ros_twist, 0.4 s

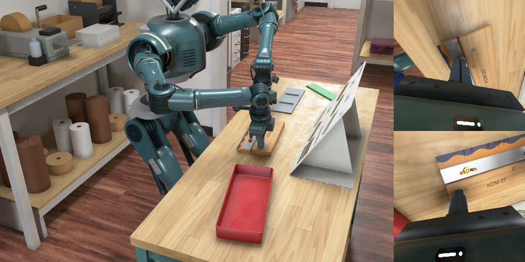R 515 -240 38, -4 26 -97, -15 95 26, 0. L 443 -70 45, 0 0 -100, 90 -43 0, 2. Base. Camera 991 -1452 760, -46 76 -46, 86 50 -3

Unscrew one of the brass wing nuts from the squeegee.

right_twist: {linear: {x: 0.000, y: 0.000, z: 0.000}, angular: {x: 0.00, y: 0.00, z: 0.00}}
right_gripper: {position: 0.000}
left_twist: {linear: {x: 0.000, y: -0.002, z: 0.000}, angular: {x: -0.01, y: 0.00, z: 0.70}}
left_gripper: {position: 0.001}
cmd_vel: {linear: {x: 0.000, y: 0.000}, angular: {z: 0.000}}
